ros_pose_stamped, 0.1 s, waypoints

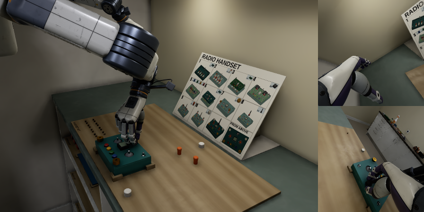R 389 -270 70, 0 0 -100, -89 -45 0, 16, tips 14 30 124, 24 61 126, 6 60 125, -10 40 66, -21 39 60. L 664 167 268, 0 0 -100, -100 1 0, 96, tips 15 12 123, 21 -106 124, 4 -106 125, -13 -106 122, -28 -104 102. Base. Camera 21 -934 509, 53 75 -39, 82 -58 0
right_pose: {position: {x: 0.3886, y: -0.2703, z: 0.0697}, orientation: {x: -0.853, y: 0.522, z: 0.001, w: 0.001}}
right_gripper: {position: 0.0156}
right_thumb: {thumb_x: 0.0144, thumb_y: 0.0298, thumb_z: 0.1243}
right_index: {index_x: 0.0236, index_y: 0.0606, index_z: 0.1256}
right_middle: {middle_x: 0.0061, middle_y: 0.0601, middle_z: 0.1255}
right_ring: {ring_x: -0.0101, ring_y: 0.0401, ring_z: 0.0659}
right_little: {little_x: -0.0211, little_y: 0.0391, little_z: 0.0598}
left_pose: {position: {x: 0.6642, y: 0.1674, z: 0.2684}, orientation: {x: -0.704, y: 0.710, z: 0.000, w: 0.002}}
left_gripper: {position: 0.0960}
left_thumb: {thumb_x: 0.0150, thumb_y: 0.0121, thumb_z: 0.1231}
left_index: {index_x: 0.0211, index_y: -0.1057, index_z: 0.1242}
left_middle: {middle_x: 0.0040, middle_y: -0.1062, middle_z: 0.1253}
left_ring: {ring_x: -0.0126, ring_y: -0.1059, ring_z: 0.1216}
left_little: {little_x: -0.0282, little_y: -0.1044, little_z: 0.1022}
base: {forward: 0.0000, left: 0.0000, turn_left: 0.000}

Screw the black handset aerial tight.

right_pose: {position: {x: 0.3897, y: -0.2702, z: 0.0691}, orientation: {x: -0.647, y: 0.762, z: -0.001, w: 0.001}}
right_gripper: {position: 0.0000}
right_thumb: {thumb_x: 0.0156, thumb_y: 0.0400, thumb_z: 0.1222}
right_index: {index_x: 0.0226, index_y: 0.0558, index_z: 0.1236}
right_middle: {middle_x: 0.0061, middle_y: 0.0568, middle_z: 0.1236}
right_ring: {ring_x: -0.0102, ring_y: 0.0410, ring_z: 0.0639}
right_little: {little_x: -0.0211, little_y: 0.0391, little_z: 0.0588}
left_pose: {position: {x: 0.6644, y: 0.1673, z: 0.2685}, orientation: {x: -0.707, y: 0.707, z: 0.000, w: 0.000}}
left_thumb: {thumb_x: 0.0150, thumb_y: 0.0120, thumb_z: 0.1231}
left_ring: {ring_x: -0.0126, ring_y: -0.1069, ring_z: 0.1215}
base: {forward: 0.0000, left: 0.0001, turn_left: 0.000}
